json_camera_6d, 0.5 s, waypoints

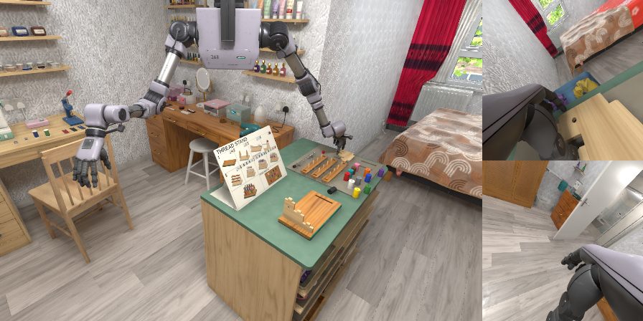R -513 53 904, -2 87 49, -5 49 -87, 96, tips 15 -12 123, 26 105 124, 5 106 125, -16 106 122, -40 102 103. L 654 -67 1646, 0 86 51, -57 42 -70, 42, tips 15 -8 125, 24 -85 126, 5 -44 74, -11 -40 66, -27 -38 59. Base. Camera 1510, 2 -87 -49
{"right": {"position": [-0.513, 0.053, 0.904], "rotation": [0.999, 0.039, -0.035, -0.050, 0.492, -0.869], "gripper": 0.096, "thumb": [0.015, -0.012, 0.123], "index": [0.026, 0.105, 0.124], "middle": [0.005, 0.106, 0.125], "ring": [-0.016, 0.106, 0.122], "little": [-0.040, 0.102, 0.103]}, "left": {"position": [0.654, -0.067, 1.646], "rotation": [0.818, 0.289, -0.497, -0.575, 0.416, -0.705], "gripper": 0.042, "thumb": [0.015, -0.008, 0.125], "index": [0.024, -0.085, 0.126], "middle": [0.005, -0.044, 0.074], "ring": [-0.011, -0.040, 0.066], "little": [-0.027, -0.038, 0.059]}, "base": [0.000, 0.000, 0.000]}

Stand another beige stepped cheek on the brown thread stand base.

{"right": {"position": [-0.513, 0.053, 0.904], "rotation": [0.999, 0.039, -0.035, -0.050, 0.493, -0.869], "gripper": 0.096, "thumb": [0.015, -0.012, 0.123], "index": [0.026, 0.105, 0.124], "middle": [0.005, 0.106, 0.125], "ring": [-0.016, 0.106, 0.122], "little": [-0.040, 0.102, 0.103]}, "left": {"position": [0.654, -0.067, 1.647], "rotation": [0.819, 0.288, -0.497, -0.574, 0.418, -0.704], "gripper": 0.029, "thumb": [0.015, -0.017, 0.125], "index": [0.023, -0.076, 0.126], "middle": [0.005, -0.043, 0.073], "ring": [-0.012, -0.041, 0.066], "little": [-0.027, -0.038, 0.059]}, "base": [0.000, 0.000, 0.000]}
